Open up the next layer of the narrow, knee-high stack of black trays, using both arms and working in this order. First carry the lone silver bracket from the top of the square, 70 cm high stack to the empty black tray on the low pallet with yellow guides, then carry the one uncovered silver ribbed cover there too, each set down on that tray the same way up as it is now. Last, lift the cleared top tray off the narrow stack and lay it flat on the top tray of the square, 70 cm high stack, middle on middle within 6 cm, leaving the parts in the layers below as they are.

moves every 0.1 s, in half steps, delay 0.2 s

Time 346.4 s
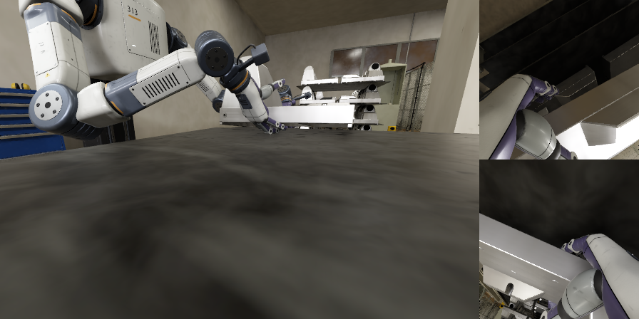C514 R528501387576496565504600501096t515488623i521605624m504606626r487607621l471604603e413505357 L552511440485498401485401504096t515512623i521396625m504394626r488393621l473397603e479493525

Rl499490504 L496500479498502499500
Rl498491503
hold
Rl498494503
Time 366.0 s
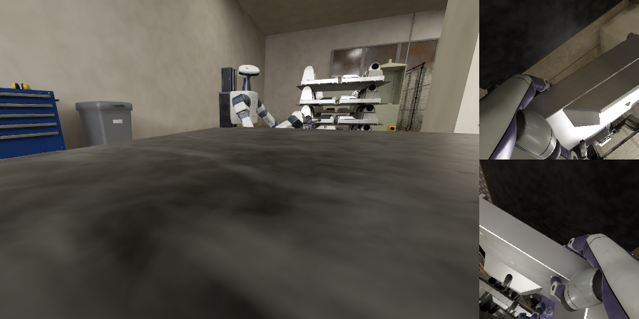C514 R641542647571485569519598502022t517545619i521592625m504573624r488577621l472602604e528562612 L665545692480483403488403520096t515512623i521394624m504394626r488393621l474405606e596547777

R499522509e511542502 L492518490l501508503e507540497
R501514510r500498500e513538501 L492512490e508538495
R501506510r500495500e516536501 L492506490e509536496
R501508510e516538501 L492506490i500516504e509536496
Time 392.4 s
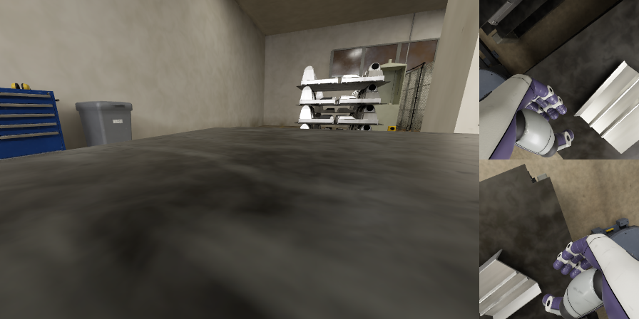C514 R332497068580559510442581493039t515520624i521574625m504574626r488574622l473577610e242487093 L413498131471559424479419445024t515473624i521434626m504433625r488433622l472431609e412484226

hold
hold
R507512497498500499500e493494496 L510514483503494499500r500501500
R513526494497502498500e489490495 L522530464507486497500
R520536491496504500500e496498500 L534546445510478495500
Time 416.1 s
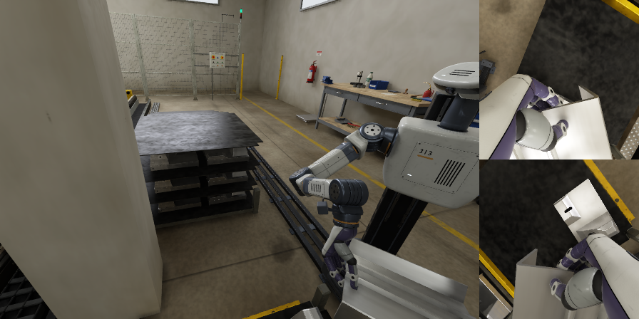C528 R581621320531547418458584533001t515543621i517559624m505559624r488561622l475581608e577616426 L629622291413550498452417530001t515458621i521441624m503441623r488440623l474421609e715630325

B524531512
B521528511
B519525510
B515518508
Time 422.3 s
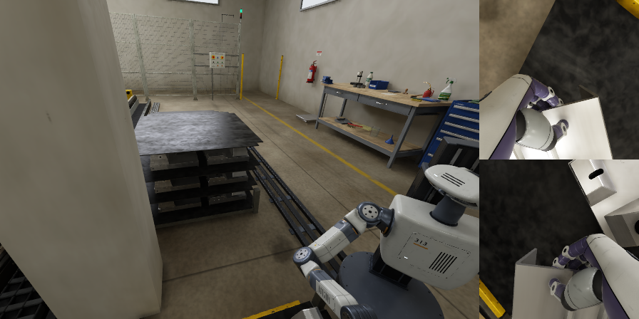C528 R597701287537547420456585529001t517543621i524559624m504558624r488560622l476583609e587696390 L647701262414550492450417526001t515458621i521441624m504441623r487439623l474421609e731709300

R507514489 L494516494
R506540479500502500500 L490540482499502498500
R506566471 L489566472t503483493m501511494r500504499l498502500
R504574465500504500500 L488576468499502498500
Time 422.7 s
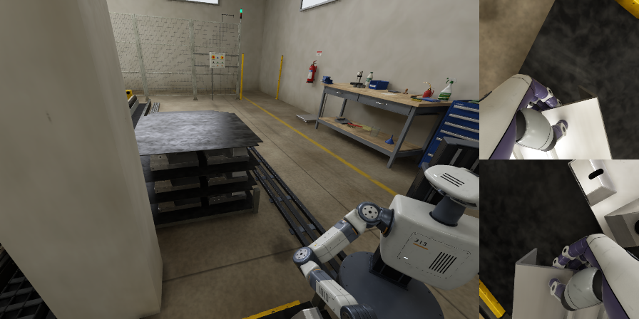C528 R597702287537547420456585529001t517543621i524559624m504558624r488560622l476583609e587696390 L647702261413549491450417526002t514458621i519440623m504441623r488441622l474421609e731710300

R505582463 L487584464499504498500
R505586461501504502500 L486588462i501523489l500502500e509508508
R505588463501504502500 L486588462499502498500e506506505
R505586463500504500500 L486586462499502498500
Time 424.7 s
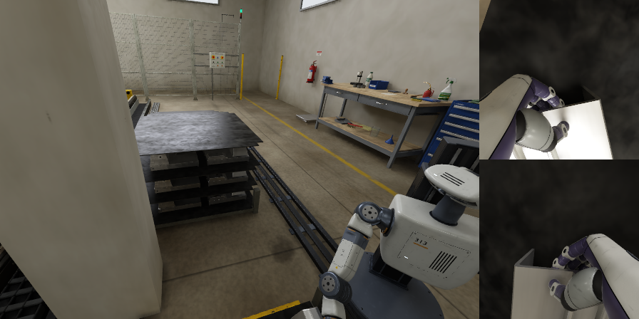C528 R595779264530545416458585531001t516541622i523557624m505558624r488561622l476585609e612709371 L642779234412548499454417531002t515460622i522443623m504443623r487440622l474422609e722711305

hold
Rt502519492m500487492l500498501
Rt501510496i497489495m500493496r500497499l500499500 Lt502489497i500510496m501506497r500502500l501501500
Rt501500500i500501500m500499500r500499500l500499500 Lt501500500i502501500m501500500r500501500l500501500
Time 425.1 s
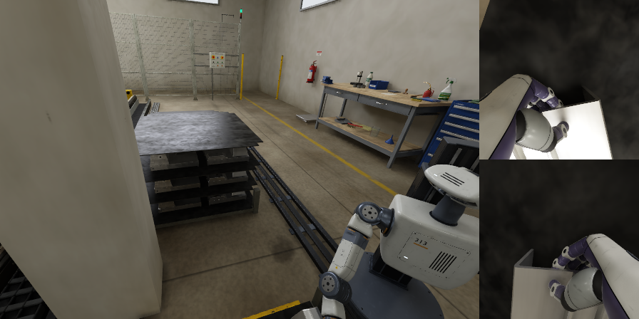C528 R595779264530545416458585531001t516541622i523557624m505558624r488561622l476585609e612709372 L642779234412548498454417532002t514460622i520443623m503442623r487440622l474420609e722711305

Rt500498500i501502500m500502500r500502500l500501500 Lt501502500i502498500m500498500r500498500l500498500
Rt500496501i502504500m500504500r500503500l501502500 Lt501504500i502496500m499496500r500497499l501499500
Rt500487502i501511501m500512500r500511499l500506499 Lt501513501i501488501m499490500r500489499l500491500
Rt499483502i499513501m500513500r500511499l498503500 Lt501516502i500486502m500488501r501490499l499491500
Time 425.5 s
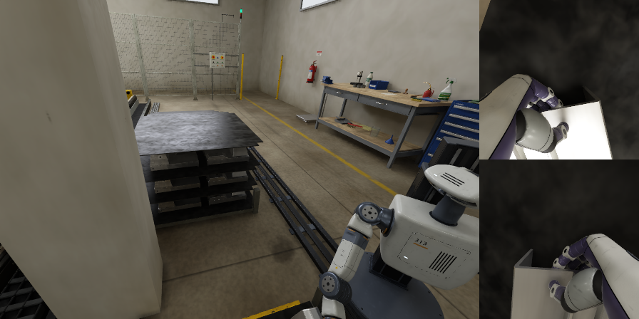C528 R595780264530545416458585531004t516540621i523559624m505559624r488563622l476587608e613709371 L642780234412548498454417532005t514462622i521442623m504441624r487438623l473419609e722711305

Rt499482502i498510501m499509501l497501500 Lt501518502i500491502r501494499l499495500
Rt499491501i497504500r499502500l497499501 Lt500508501i500496501m501495501r500497500
Rt500498501l496499501 Lt500502500l499502501
Ri499501500l496500500 Lm500499501
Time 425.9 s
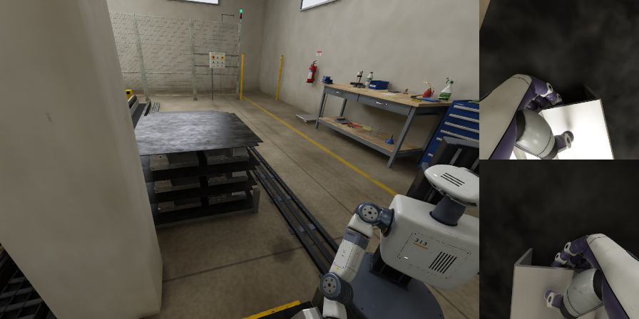C528 R595780263530547417457584533033t515523624i523571625m505572624r488574621l475595607e613708370 L641780234413550499452418531033t515477624i521429625m503430624r488428622l473407608e721710305

R491498505503502497500t500498500i500504500m500504500r500502500l496502499 L508498493504500499500t500501500i500496500m500496501r500497500l498499499
R470498518508502493500i500504501l496502499 L532496480509498495500
R445486531512502490500m500503500 L556488464512498492500
R430470544514500492500l499502499 L570474456516500491500t500501500l499500500
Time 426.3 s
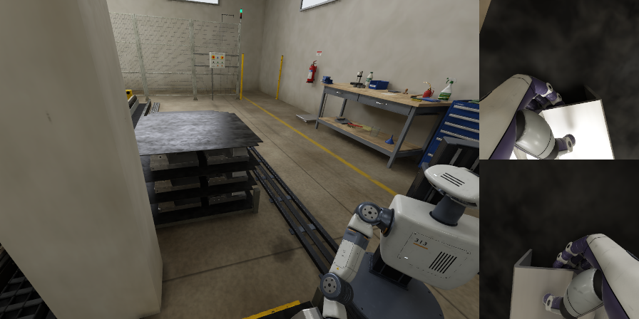C528 R595780264530548418458584534037t515521624i521573625m504573625r488574622l473595607e613708370 L642780234414551499452418531038t515480624i522427625m504427625r488426622l473408608e720710304

R436444543512500492500l501499500 L567446459512500492500
R457414536l501497501 L551416476507500496500l500505500
R482396537505500496500l501495502 L538400501506498498500l500507500e575522494
R503398551505500496500l499497500 L534396529506496498500l500510500e580528503
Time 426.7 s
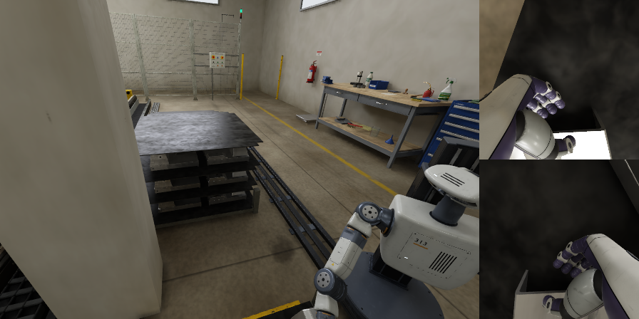C528 R583774271532553422463583541042t515518624i521576626m504576625r488576622l472593608e605704373 L654775227416555504447418523042t515481624i521424625m504424625r488424622l472411609e724705298

R517404562505500494500l499495500e456502574 L534404550508494498500l500506499e574528509
R520408567505500494500l499494500 L534406559508494500500l499500499e564522510
R520404567506500492500l500492500 L534404559508494500500l500500499
R522406564506502492500 L534404557510494497500
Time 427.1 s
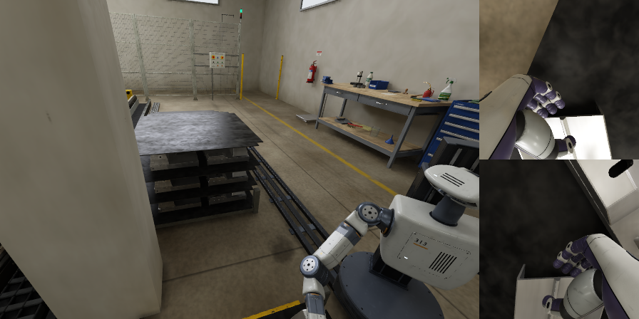C528 R582754281533555423465583544042t515518624i521576626m504576625r488576622l472586609e594703387 L662755231418557503445419518042t515482624i521424625m504424625r488424622l473422610e740710299

R522404566506500494500 L534404557510494497500l500501500
R522404566506500494500 L534404557510494499500
R519408563506500494500 L533408555508494500500
R520414559504500493500 L530412551508494500500e527484486
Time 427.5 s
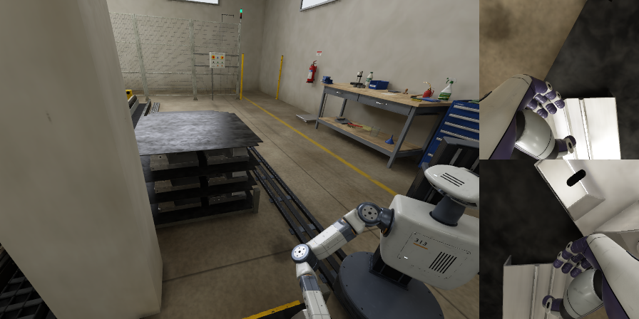C528 R586735295534557425469582548043t515518624i521576626m504576625r488576622l472579609e586700399 L669735242418558502443419510042t515482624i521424625m504424625r488424622l473422609e749712300

R518424551505500494500 L527424546508496498500e538468474
R515436542505500494500 L522436537508496498500e545458468
R509456529 L516456526e534464475
R505480515 L508478512e519482488
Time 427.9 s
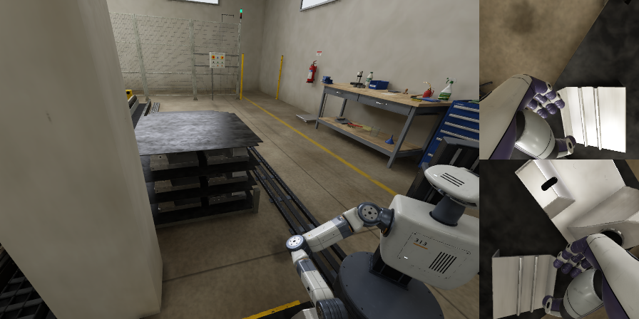C528 R590717307536558427472581551043t515518624i521576626m504576625r488576622l472579609e581695406 L675718253419558501442419504042t515482624i521424625m504424625r488424622l473422609e755710298

hold
L498500501
R499500498
hold
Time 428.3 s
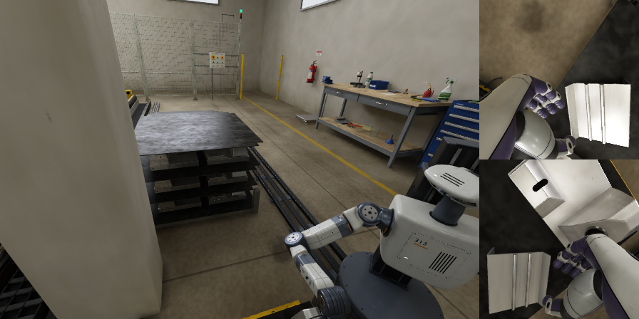C528 R591711311537559428473581552043t515518624i521576626m504576625r488576622l472579609e580693408 L678712256419559501441419501042t515482624i521424625m504424625r488424622l473422609e760705294

R500496500 L498496501
R500490500e503494497 L498490501e500490500
R500480500e504486499 L500480500e500480500
R500474500e502474499 L500474500e502472501
R500468500e500466500 L500468500e502466501
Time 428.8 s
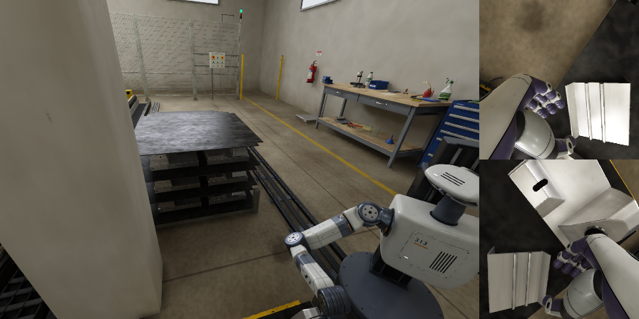C528 R591710311537559428474581552043t515518624i521576626m504576625r488576622l472579609e580693408 L677710256419559502441419501042t515482624i521424625m504424625r488424622l473422609e759704294

R500460500e500458500 L500460500e500460500
R500452500e499454498 L500452500e499456498
R500446500e499452496 L500446500e497452497
R500446500e499452496 L500446500e497452497
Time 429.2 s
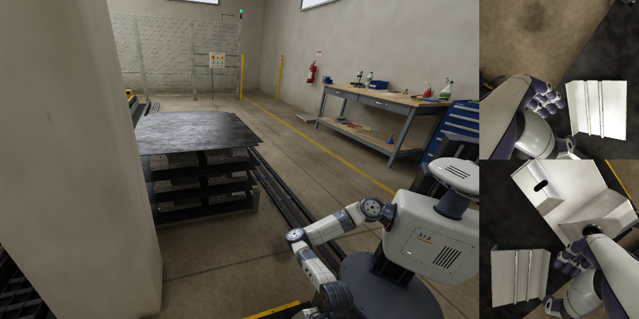C528 R591703311537559428474581552043t515518624i521576626m504576625r488576622l472579609e580686408 L677703256419559502441419501042t515482624i521424625m504424625r488424622l473422609e760697294

R500452500e499454498 L500452500e499454498
R500458500e500456500 L500458500e500458500
R500458500e500458500 L500458500e500458500
R500456500e500458500 L500456500e500458500
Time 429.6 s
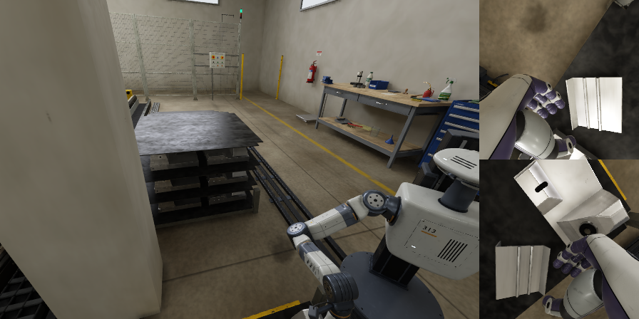C528 R591692311537559428473581552043t515518624i521576626m504576625r488576622l472579609e580677407 L677693256419559502441419501042t515482624i521424625m504424625r488424622l473422609e759688294

R500458500e500458500 L500458500e500458500
R500460500e500458500 L500460500e501460502
R500458500e500458500 L500458500e501458502
R500458500e500456500 L500458500e501458502
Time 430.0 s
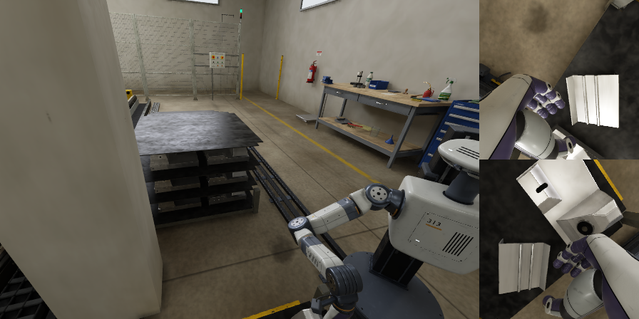C528 R591683311537558428473581552043t515518624i521576626m504576625r488576622l472579609e580668407 L677684256419559502441419501042t515482624i521424625m504424625r488424622l473422609e759679294

R500456500e500456500 L500456500e500456500
R500456500e500456500 L500456500e500456500
R498456501e500456500 L500456500e502456499
R500458500e500458500 L500458500e502458501
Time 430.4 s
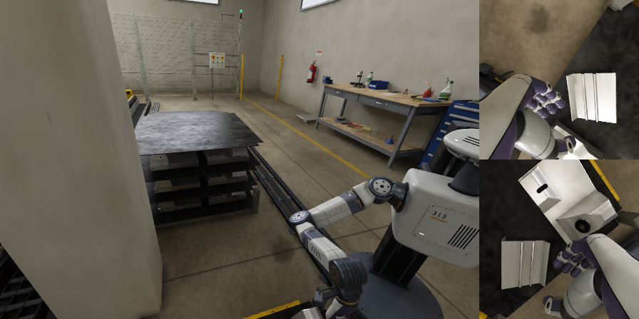C528 R591675311537559428474581552043t515518624i521576626m504576625r488576622l472579609e580659407 L677675256419559502441419501042t515482624i521424625m504424625r488424622l473422609e759670294

R500460500e500458500 L500460500e501458502
R500454500e500456500 L500456500e500456500
R500454500e500456500 L500456500e500456500
R500456500e500456500 L500456500e500456500
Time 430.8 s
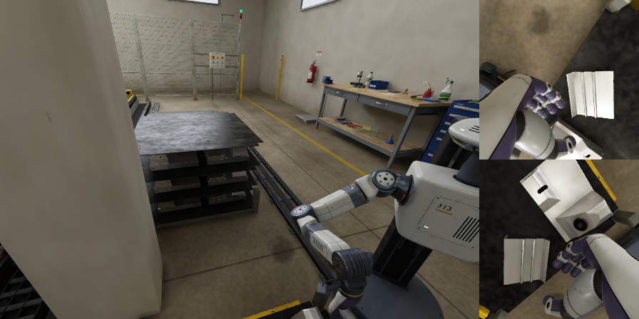C528 R591666311537559428474581552043t515518624i521576626m504576625r488576622l472579609e580651407 L677666256419559502441419501042t515482624i521424625m504424625r488424622l473422609e759662294

R500458500e500456500 L500456500e500456500
R500458500e500456500 L500456500e500456500
R500456500e500456500 L500456500e500456500
R500454500e500454500 L500456500e500456500
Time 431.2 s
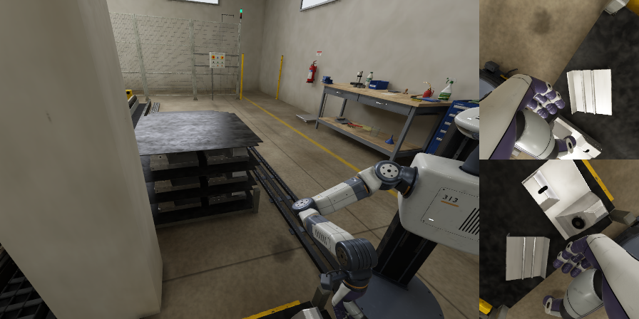C528 R591657311537559428474581552043t515518624i521576626m504576625r488576622l472579609e580641407 L677657256419559502441419501042t515482624i521424625m504424625r488424622l473422609e759652294

R500454500e500454500 L500454500e500456500
R500456500e500456500 L500456500e500456500
R500458500e500458500 L500458500e500456500
R500460500e500458500 L500460500e502458501
